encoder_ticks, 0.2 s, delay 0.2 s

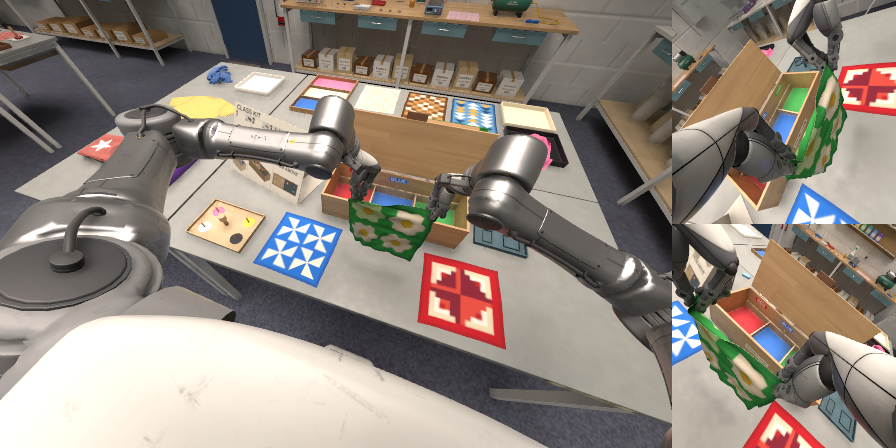R joints 49 42 -50 131 47 -96 69, 542 -86 288, -19 4 -98, 95 25 -17, 0, tips 17 43 135, 27 53 135, 7 51 136, -12 51 131. L joints 60 56 -64 132 57 -75 52, 541 113 288, -15 10 -98, -80 57 18, 0, tips 17 -42 135, 25 -55 136, 6 -55 136, -11 -51 132. Torso joints 854. Base. Head 20 54. Camera 125 25 743, 54 20 -82, 34 -94 0
2605,2531,1480,3540,2582,959,2828,0,17,43,135,27,53,135,7,51,136,-12,51,131,2734,2688,1321,3545,2696,1195,2645,0,17,-42,135,25,-55,136,6,-55,136,-11,-51,132,854,0,0,2048,2277,2668

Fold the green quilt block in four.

2603,2532,1481,3541,2581,961,2827,0,19,62,128,22,43,131,6,46,133,-12,51,131,2735,2689,1321,3545,2697,1195,2642,0,20,-64,128,22,-43,131,6,-48,133,-11,-51,132,854,0,0,2048,2277,2668
